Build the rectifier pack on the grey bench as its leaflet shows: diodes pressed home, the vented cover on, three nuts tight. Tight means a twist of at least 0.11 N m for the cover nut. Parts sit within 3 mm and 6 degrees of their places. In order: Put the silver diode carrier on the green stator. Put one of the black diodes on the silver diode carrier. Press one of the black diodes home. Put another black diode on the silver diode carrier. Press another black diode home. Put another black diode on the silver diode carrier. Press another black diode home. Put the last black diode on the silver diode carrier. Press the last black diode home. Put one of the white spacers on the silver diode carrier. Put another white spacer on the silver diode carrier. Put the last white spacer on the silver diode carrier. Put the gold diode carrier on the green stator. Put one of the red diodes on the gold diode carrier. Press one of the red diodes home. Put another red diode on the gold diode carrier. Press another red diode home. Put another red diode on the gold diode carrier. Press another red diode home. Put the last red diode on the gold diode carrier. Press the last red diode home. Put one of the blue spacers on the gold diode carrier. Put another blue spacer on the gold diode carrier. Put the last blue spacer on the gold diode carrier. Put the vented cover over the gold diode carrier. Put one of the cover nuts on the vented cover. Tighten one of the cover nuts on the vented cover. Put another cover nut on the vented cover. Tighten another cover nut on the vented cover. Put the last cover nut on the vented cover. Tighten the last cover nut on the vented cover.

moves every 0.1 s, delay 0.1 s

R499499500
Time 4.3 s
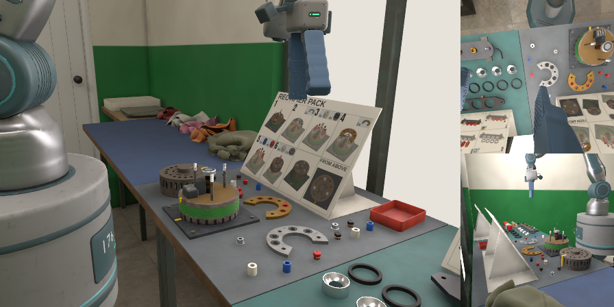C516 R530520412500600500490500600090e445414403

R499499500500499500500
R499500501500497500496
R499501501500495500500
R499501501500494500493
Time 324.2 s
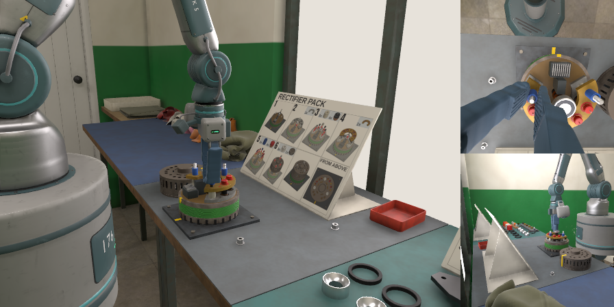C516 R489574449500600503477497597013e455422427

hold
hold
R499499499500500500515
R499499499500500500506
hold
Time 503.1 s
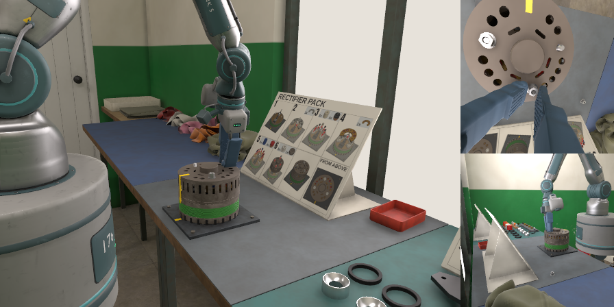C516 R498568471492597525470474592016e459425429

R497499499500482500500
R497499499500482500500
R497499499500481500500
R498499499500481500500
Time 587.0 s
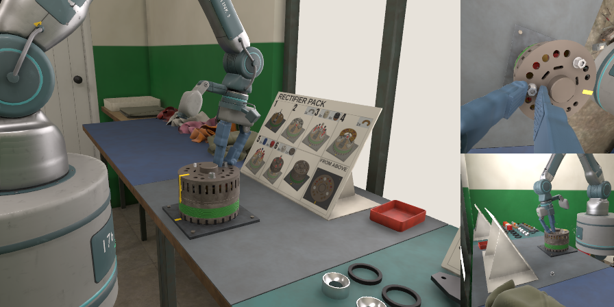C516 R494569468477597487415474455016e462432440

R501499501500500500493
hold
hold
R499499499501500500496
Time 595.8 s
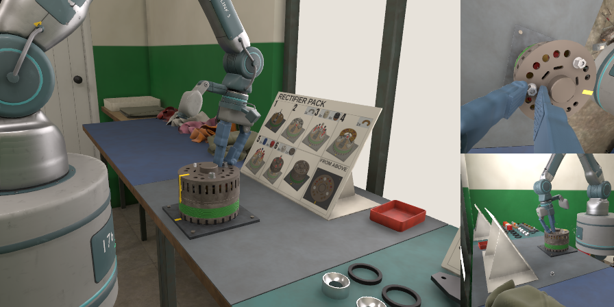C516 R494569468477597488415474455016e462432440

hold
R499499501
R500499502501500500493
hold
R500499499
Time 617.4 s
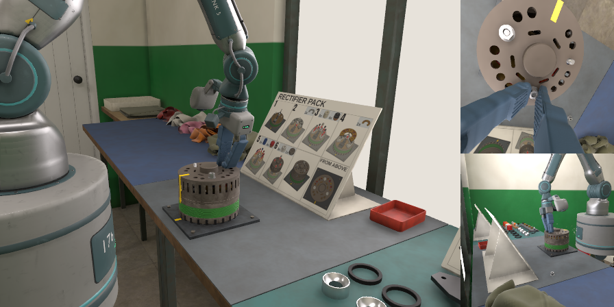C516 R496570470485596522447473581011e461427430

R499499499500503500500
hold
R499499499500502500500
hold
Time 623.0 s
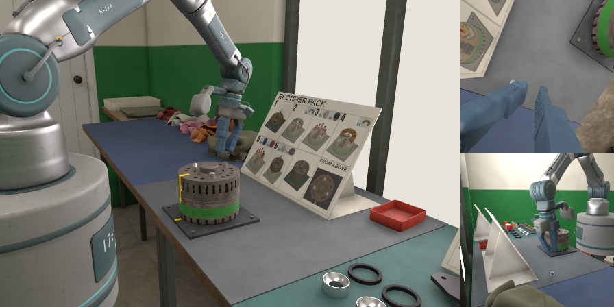C516 R494577524482597485427477436016e460457471

R499510510501486499500
R500511508501487499500
R499509506501488500500
R499505503500492500500
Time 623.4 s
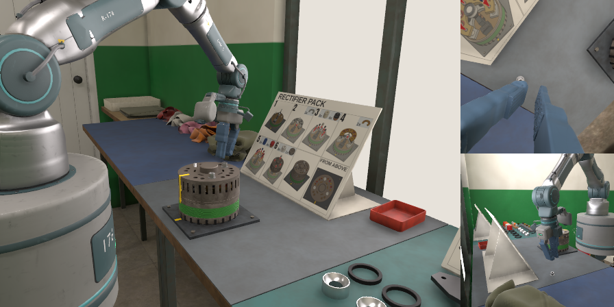C516 R494583529487598482442478422016e459463475

hold
hold
hold
hold
R500504501501495500500
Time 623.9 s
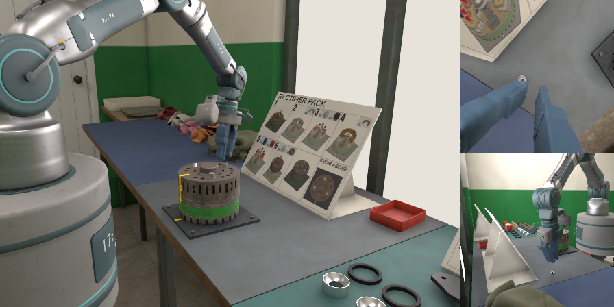C516 R494583529487597482445478419016e459464476

R500508502501490500500
R499510502500489500500
R499508502500489499500
R499508501501489499500
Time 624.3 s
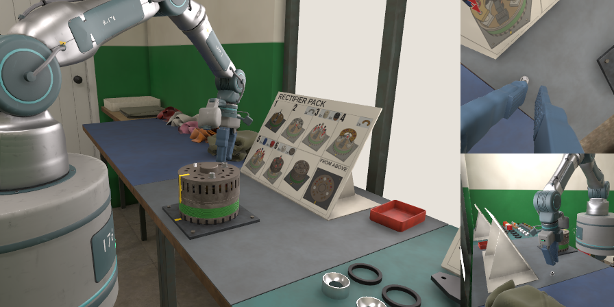C516 R494587530489598481455478414016e459467478

R500507500501490500500
R500507500500491500500
R499506500500491499500
R499506499
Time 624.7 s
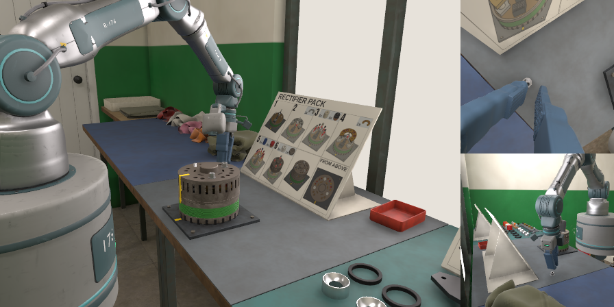C516 R494591531492598480468478408016e459470479

R499505498
R500505499501500500500
R500504499
R499501499500500500500
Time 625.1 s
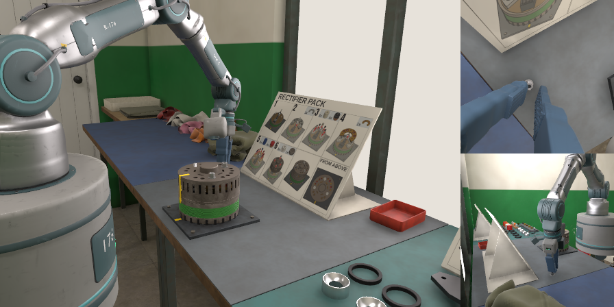C516 R494594531494598480473479406016e459471480

R499499499
hold
hold
R499499499
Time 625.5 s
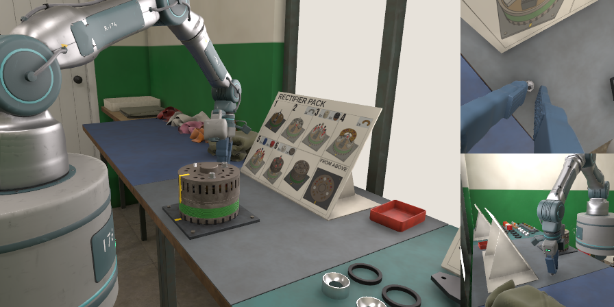C516 R494594531494598480473479406016e459472480

R498500500
R497501501500499500500
R497502501
R498504500501499499500
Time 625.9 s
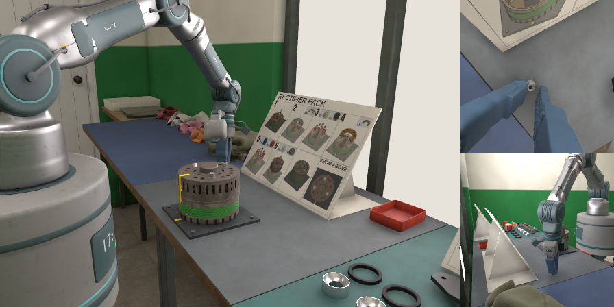C516 R494595532494598480474479406016e459472481

R498504500
R499504499
R499504499500500500500
R499503499
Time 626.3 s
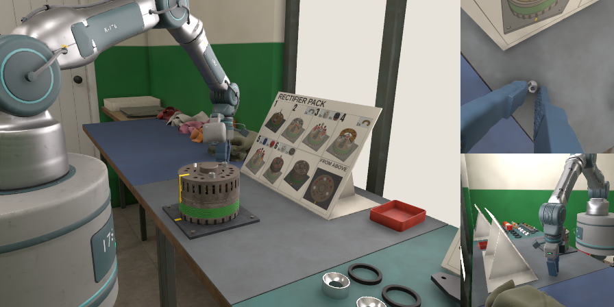C516 R493597532495598480474480406016e458473481

R499502499
R499501499
hold
hold
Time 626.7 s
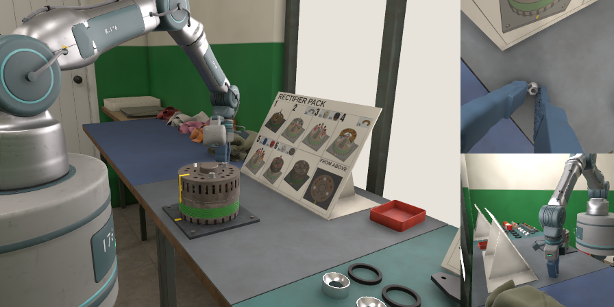C516 R493599532495598480474479406016e459475482

hold
R500499500
R501499500500500500496
hold
hold
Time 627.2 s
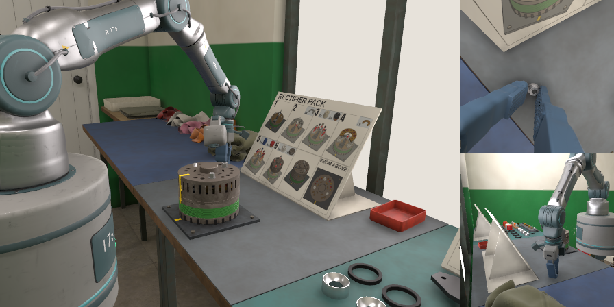C516 R494599532495598480474479406013e459475482

hold
hold
hold
R499499499500500500496
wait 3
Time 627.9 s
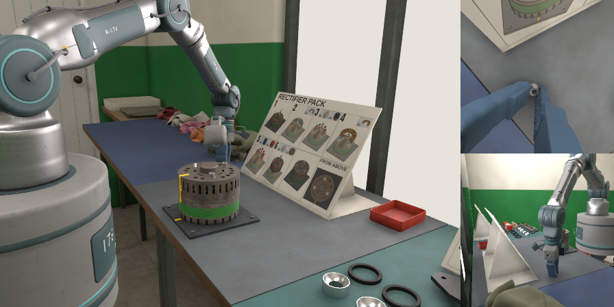C516 R494599532495598480474479406012e459475482

hold
hold
hold
hold
R499493499
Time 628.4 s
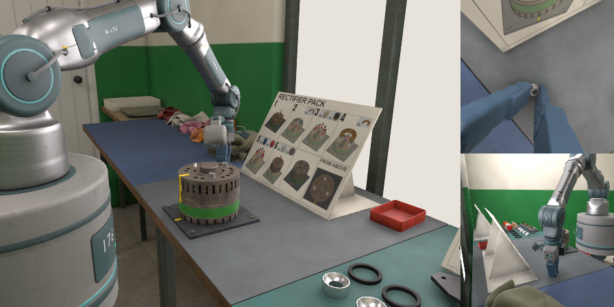C516 R494599532495598480474479406011e459475482

R499488499
R500484499500498500500
R499483498500495500500
R499480496499494500500
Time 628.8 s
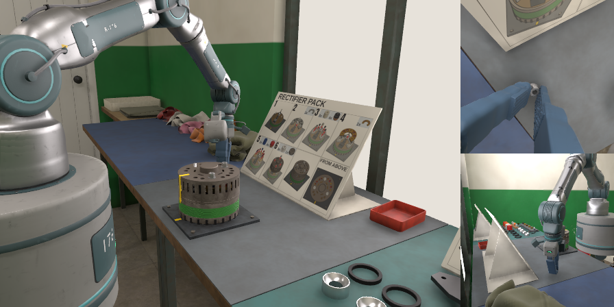C516 R494595532495598480476479405011e458473481

R498477494499493500500
R497475491499492500500
R496473487499492500500
R495472481499492500500
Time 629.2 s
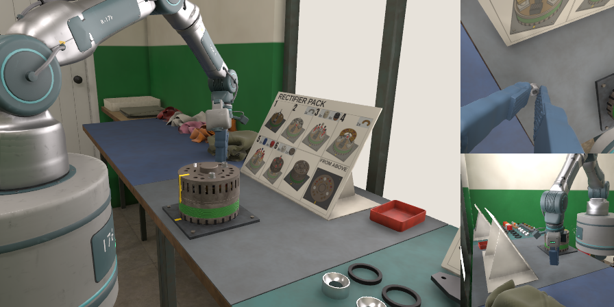C516 R493585530497598479487478403011e456466479

R494472475499491500500
R492473469499490500500
R491473466499489500500
R491474462499489500500
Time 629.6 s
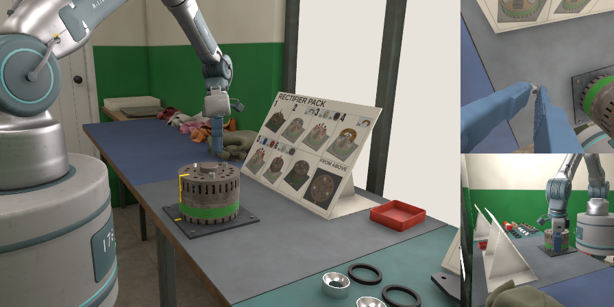C516 R490574519500598478500478402011e453452472

R491475460498489500500
R490479458498489500500
R490483458498489500500
R490487457498489500500
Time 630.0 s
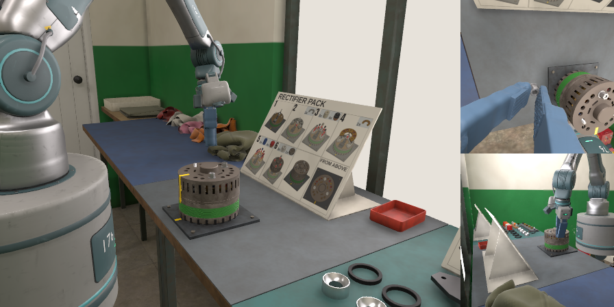C516 R486565502504597477517477404011e448437461

R490490458498489500500
R490493459499490500500
R491495462499491500500
R492498466499491500500
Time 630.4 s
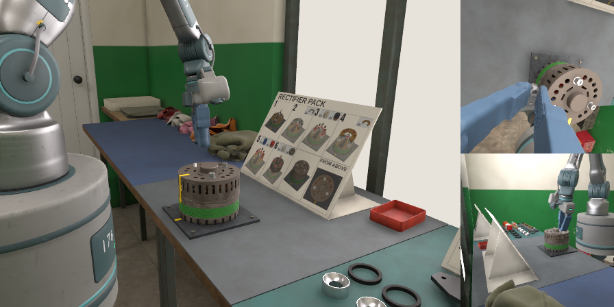C516 R482562485508597477532476408011e443427450

R492500470499492499500
R493501474499493499500
R494501477499493500500
R496501480499493500500
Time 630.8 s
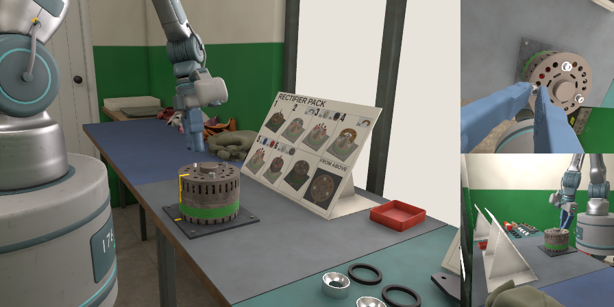C516 R479562473511597477542474413011e440423443

R496502483499495499500
R496504488
R496506491500499500500
R498504495
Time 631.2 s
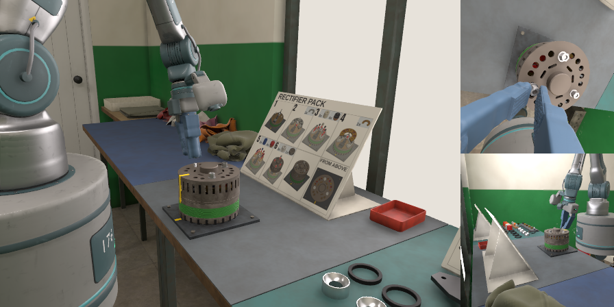C516 R478564467513596477547473416011e439421441

hold
hold
R499499499
R499500498
R500502498
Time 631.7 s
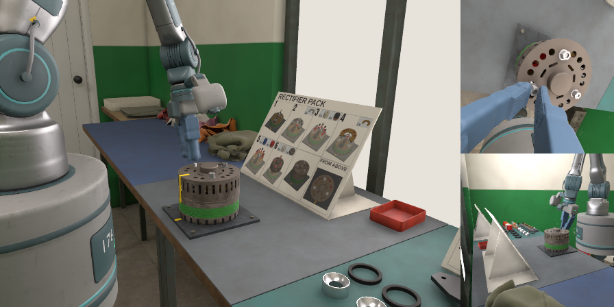C516 R478565466513596477548474416011e440421441

R500502498499500499500
R500502498
hold
R499500498
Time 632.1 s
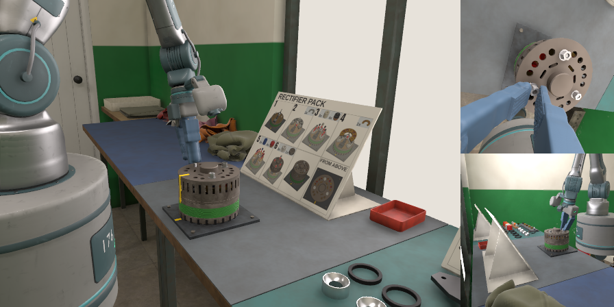C516 R478567466514596476547472416011e441422442

hold
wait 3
R499499500
hold
R499500500
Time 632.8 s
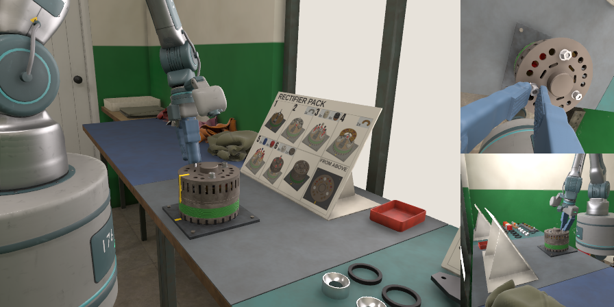C516 R478567466514596476547473416011e441422443

hold
R499500499
hold
R499500499
hold
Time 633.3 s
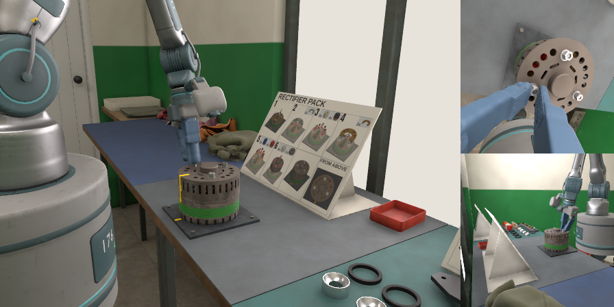C516 R478567466514596476547473416011e441423443

R499500499
hold
hold
R500500499
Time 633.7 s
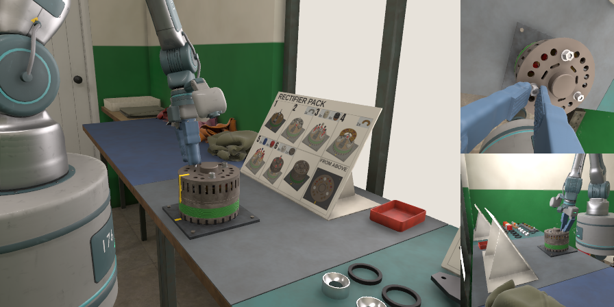C516 R478568466514596476547473416011e441423443

hold
hold
R499499499
R499500499
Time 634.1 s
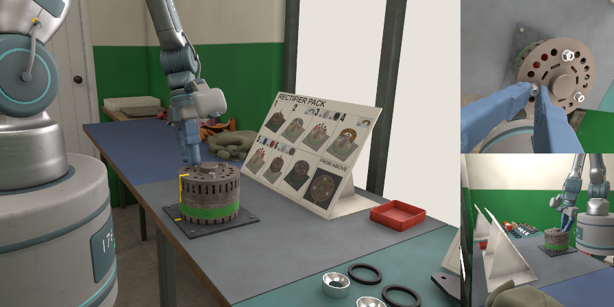C516 R478568466514596476547473416011e441423444

hold
hold
R499499499
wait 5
R499499498500504501500
R499499498500508501500
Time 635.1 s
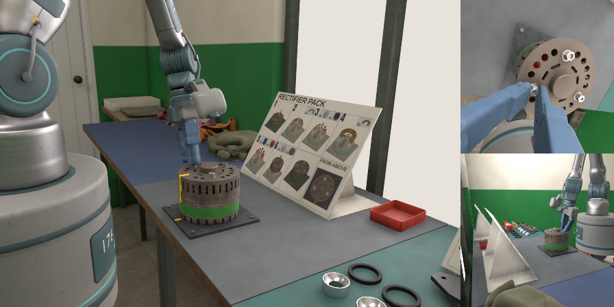C516 R478568466514596476547472416011e441423444

R499499498500512500500
R498499498500514500500
R498499498500516500500
R498499498500517500500
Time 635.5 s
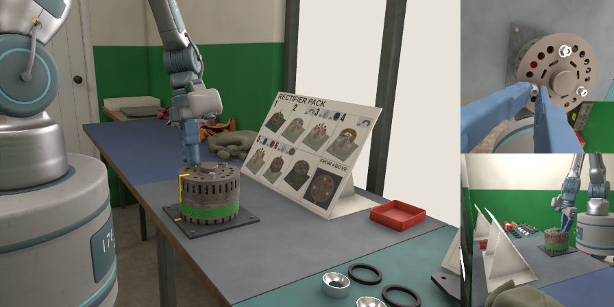C516 R477568466509596474534473410011e443424444

R498500498500517500500
R498500498500516500500
R498500498500516500500
R498500498500516500500
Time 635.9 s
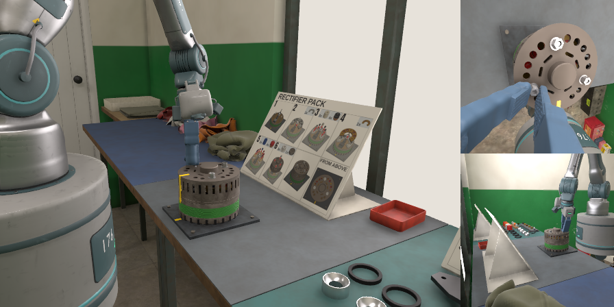C516 R477568466503596473512473404011e444425445

R498500498500517500500
R498500498500517500500
R498500498499516500500
R498500498499516500500
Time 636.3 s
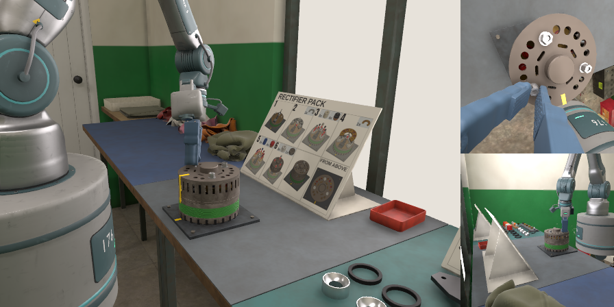C516 R476568467496596473489473404011e446426444

R498500498500517500500
R498500498500517500500
R498500498500517500500
R499500498499516500500
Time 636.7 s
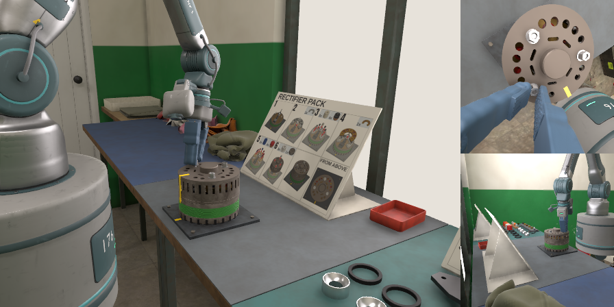C516 R476568467490596475467473410011e448426444

R499500498499516500500
R498500498500517500500
R498500498500517500500
R498500498499516500500
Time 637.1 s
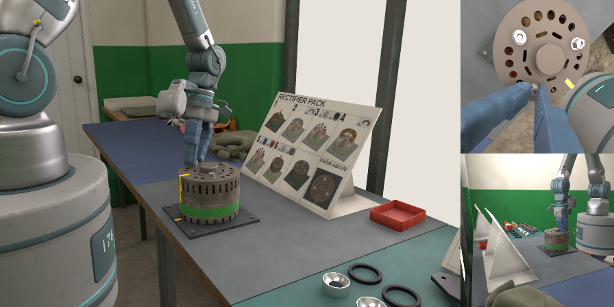C516 R476568468484596478446473420011e450427443

R498500498499516500500
R499500498500517500500
R499500498500517500500
R499500498499516500500
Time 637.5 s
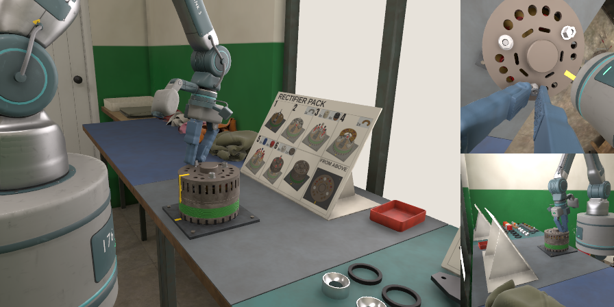C516 R476568468480596481431473433011e452427442

R498500499499516500500
R498499499500517500500
R498499499500517500500
R498499499500517501500
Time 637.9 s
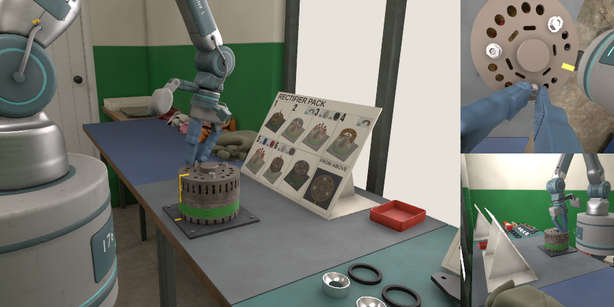C516 R476568469476596487416473454011e453427441

R499499499500516501500
R499499499500516500500
R499499499499516500500
R499499499499516500500
